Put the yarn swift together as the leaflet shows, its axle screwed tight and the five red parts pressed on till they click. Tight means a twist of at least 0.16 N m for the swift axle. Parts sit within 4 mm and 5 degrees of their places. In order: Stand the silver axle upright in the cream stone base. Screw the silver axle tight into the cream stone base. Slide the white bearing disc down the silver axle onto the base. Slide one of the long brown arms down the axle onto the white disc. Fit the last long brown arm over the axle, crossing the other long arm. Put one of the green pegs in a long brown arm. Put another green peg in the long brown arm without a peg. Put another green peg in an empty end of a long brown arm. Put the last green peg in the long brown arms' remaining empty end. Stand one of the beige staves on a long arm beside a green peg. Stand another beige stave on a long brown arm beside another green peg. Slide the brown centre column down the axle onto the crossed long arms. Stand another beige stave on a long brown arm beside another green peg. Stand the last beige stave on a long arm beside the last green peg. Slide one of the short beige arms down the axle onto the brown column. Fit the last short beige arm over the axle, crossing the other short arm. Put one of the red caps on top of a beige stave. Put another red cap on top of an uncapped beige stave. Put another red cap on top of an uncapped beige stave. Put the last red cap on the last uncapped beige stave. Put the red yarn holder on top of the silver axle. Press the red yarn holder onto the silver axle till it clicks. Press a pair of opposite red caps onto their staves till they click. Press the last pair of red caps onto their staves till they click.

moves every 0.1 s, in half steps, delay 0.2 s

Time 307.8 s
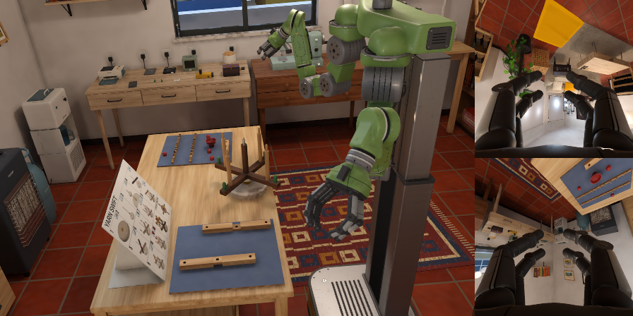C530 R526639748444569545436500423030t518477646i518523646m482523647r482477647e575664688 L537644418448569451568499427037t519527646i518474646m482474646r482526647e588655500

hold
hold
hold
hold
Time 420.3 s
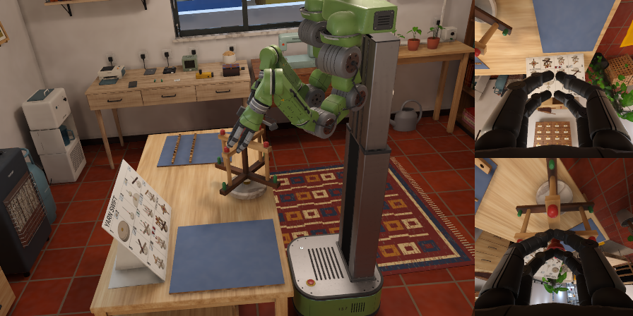C530 R509678651469588464576500435000t519495646i518505646m482505646r482495646e575681699 L483661553448585504490499401000t518509646i518494647m482490646r482507647e562659588

L463522634502522494500m500505500
L472518638501516498500t500495497i500508496m500506497r500493497
L480518641500510500500t500488494i500518491m500516492r500483491
R501504506 L487528638500506500500t500478488i500531480m500528482r500470481
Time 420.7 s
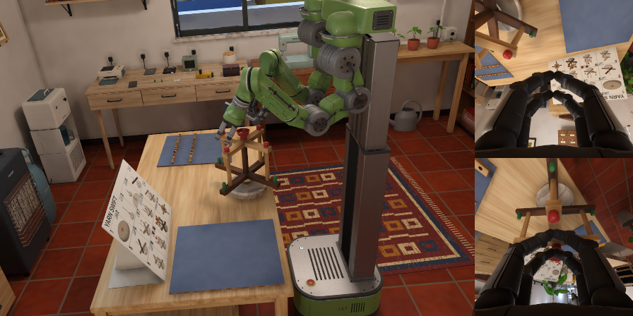C530 R509680651470588464576500435000t519495646i518505646m482505646r482495646e576682699 L474666584454588513473500404000t518506647i518494647m482493647r482505647e559660595

L494538621500504500500t500473483i500538473m500535475r500463473
L497550594500504500500r500464474
L498556560500504500500
L499554529t500475484
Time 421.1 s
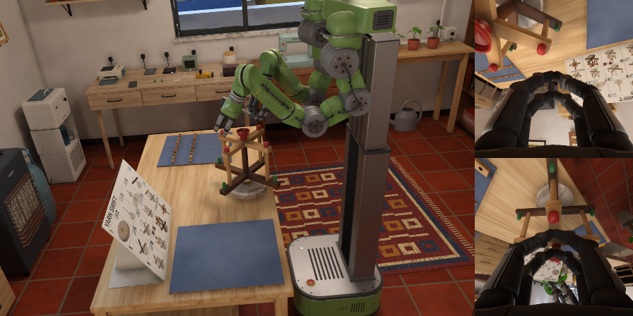C530 R508680651470588464576500435000t519495646i518505646m482505646r482495646e576682699 L473672604455588513471499404000t518504646i518495647m482494646r482503646e560666601

L502540511
hold
L502504504500502500500
hold
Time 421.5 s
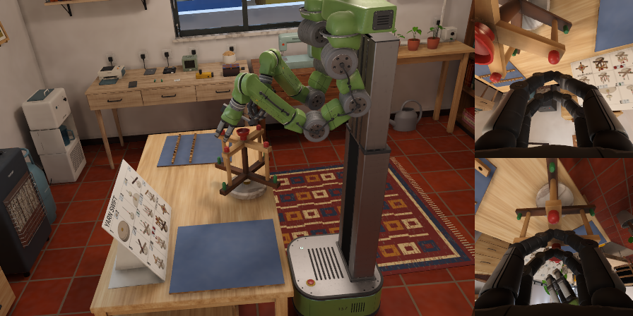C530 R508680651470588464576500436000t519495646i518505646m482505646r482495646e576682699 L472680608455588514470500405000t518504646i518495647m482494646r482503646e563670602

hold
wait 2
L501502506
R501504506 L500502507
hold
